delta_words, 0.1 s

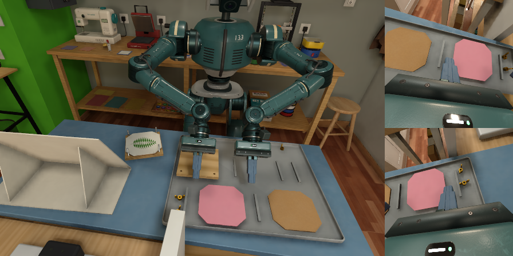R 26 541 485, -7 66 -74, -100 0 10, 0. L 204 543 473, -6 67 -74, -100 1 8, 0. Base. Camera 620, 2 59 81, 100 -3 0

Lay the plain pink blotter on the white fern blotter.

R down 25 near 30 tipaway 0 L left 6 down 22 near 33 tipaway 0 open 1 B500500500
